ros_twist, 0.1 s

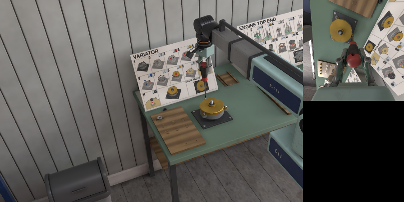R 119 -670 226, 0 0 -100, 37 -93 0, 31. Base. Camera 714 546 1120, -20 -76 -62, -94 33 -11

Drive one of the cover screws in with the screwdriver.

twist: {linear: {x: 0.004, y: 0.010, z: 0.001}, angular: {x: -0.01, y: -0.01, z: 2.18}}
gripper: {position: 0.023}
cmd_vel: {linear: {x: 0.000, y: 0.000}, angular: {z: 0.00}}
